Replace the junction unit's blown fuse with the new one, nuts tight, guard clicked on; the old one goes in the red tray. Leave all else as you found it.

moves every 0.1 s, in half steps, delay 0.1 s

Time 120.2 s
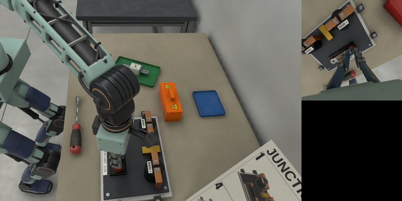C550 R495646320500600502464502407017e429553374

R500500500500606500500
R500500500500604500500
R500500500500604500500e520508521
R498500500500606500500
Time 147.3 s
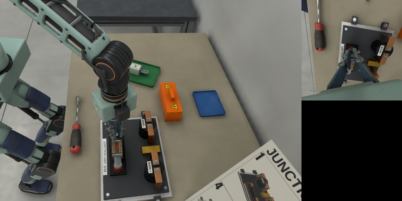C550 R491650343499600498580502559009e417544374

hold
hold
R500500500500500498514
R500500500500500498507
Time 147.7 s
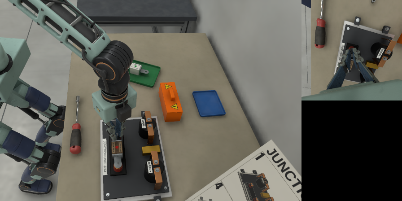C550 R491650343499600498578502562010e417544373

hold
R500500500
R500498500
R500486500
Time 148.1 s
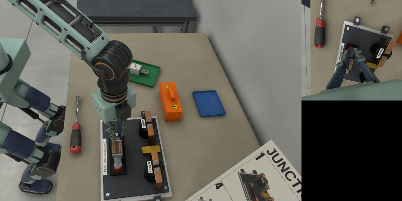C550 R491650343500600498578502562017e417544373

R500478498500504500500
R500482498500516500500
R500494500500534502500
R500500500500564502500
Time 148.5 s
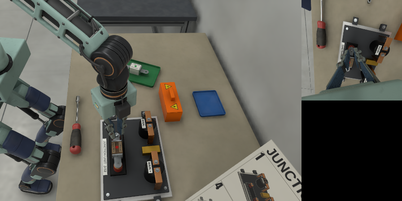C550 R491647343499600498586502551017e417543375

R500500500500592500500e512498526
R500500500500604500500
R500500502500604500500
R500502500500604500500
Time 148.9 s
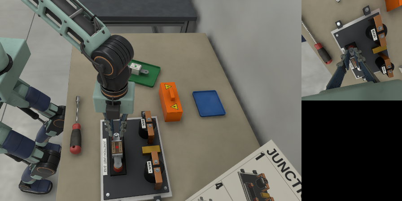C550 R491647343498600499598502480017e419543380

R500500500500604500500
R500500500500606500500
R500500500500606500500
R500500500500604500500
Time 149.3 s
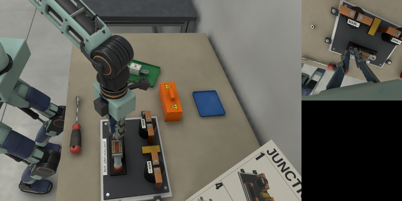C550 R491647343498600501562502421017e421543383

R500500500502604500500
R500500500502606500500
R500500500500606502500
R500500500500606502500
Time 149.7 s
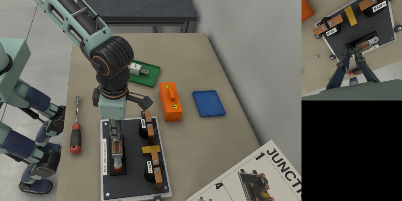C550 R491647343499600503487503401017e423543387

R500500500500608500500
R500500500500606500500
R500500502500604500500
R500500500500604500500
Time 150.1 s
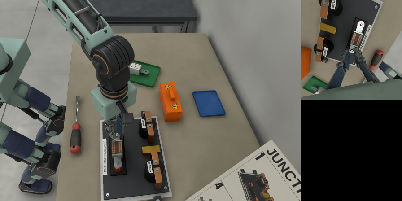C550 R492647343501600503419502441017e426544392

R500500500500604500500
R500500500500606500500e520512527
R500500500500606500500
R500502500500606500500
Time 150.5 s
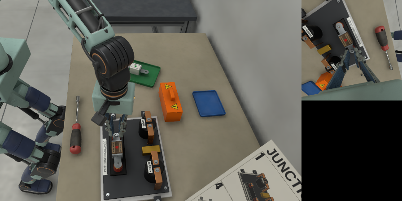C550 R492647342503600501401502516017e429546397

R500500500500606500500
R500500500500606500500
R500500500500608500500
R500500500500606500500
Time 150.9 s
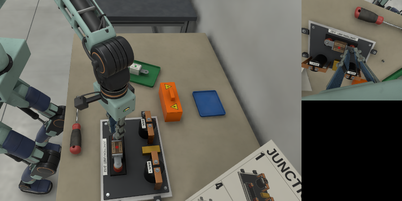C550 R491647342503600499443502582017e433549402

R500500500500604500500
R500500500500604500500
R500502500501606502500
R500502500502606500500
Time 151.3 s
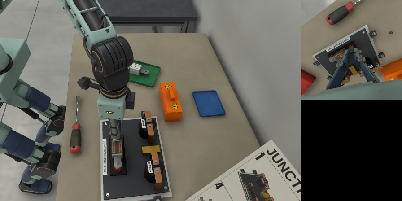C550 R491647342501600498529502596017e438553408

R500500500500600500500
R500500500500576500500e517522523
R502502500500546500500
R500510500500522502500e514516511
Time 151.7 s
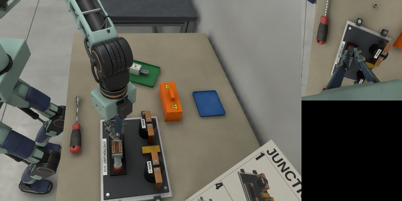C550 R491647343500600498575501567017e440557411

R498516500
R500516502
R498510500500500500500
R500506500
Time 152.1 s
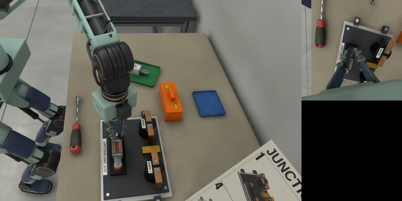C550 R491650343499600498579502562017e442559413

hold
hold
hold
R500500500500500500484
hold
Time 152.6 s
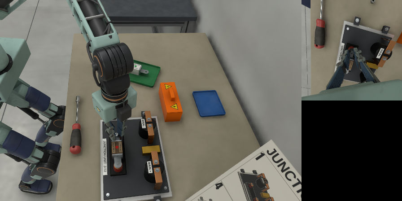C550 R491650343499600498579502562017e443559413

hold
hold
hold
hold
R500498500500492498500
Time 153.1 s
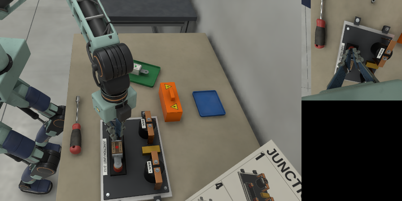C550 R491650343499600498579502562009e443559413

R500498500500476498500
R500498500500450500500
R500498502500420500500
R500498502500400500500
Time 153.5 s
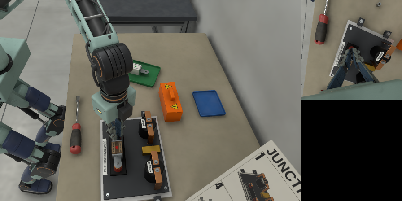C550 R491650343500600498558502581009e441557411

R500498500500396500500
R500498500500394498500
R502498500502394499500
R501498502502396500500
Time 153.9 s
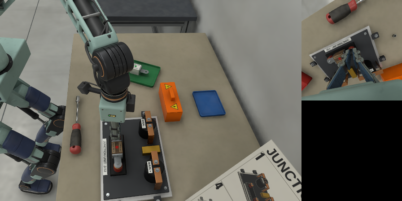C550 R491650342502600498484502599009e436552405

R501498502500394500500e484486480
R501498502500394498500
R502498500502394499500
R502498500502394500500
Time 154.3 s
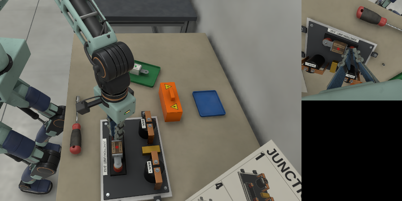C550 R491650342502600499424502565009e434549402

R502498500500394500500
R501498502500394498500
R500498502502394499500
R500498502502396500500
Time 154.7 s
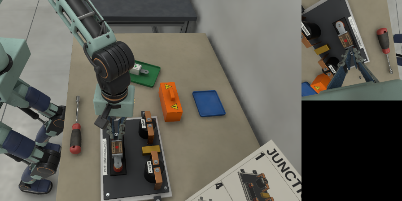C550 R491650342502600501401502490009e430547396

R501498502500396500500
R500498502500394498500
R500498502502396499500
R500498502502394500500
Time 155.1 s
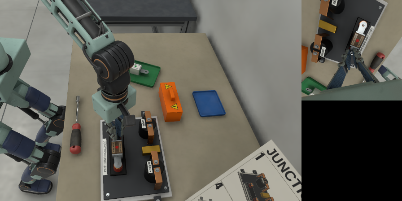C550 R491650343500600502445502416009e426544390

R500498502500396500500
R500498502500394500500
R500498502500394500500e492498484
R500498502500394500500
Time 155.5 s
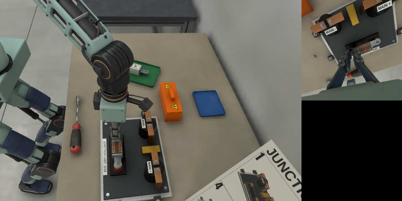C550 R491650343499600502512502401009e424544386

R500498502500394500500
R500498500502394500500
R500498500502394500500
R500498502500396500500
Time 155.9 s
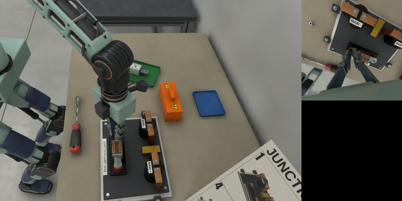C550 R491650343497600500580502440009e421544382

R500498502500396498500
R500500502500394498500
R500500502500394500500
R500498500500410500500
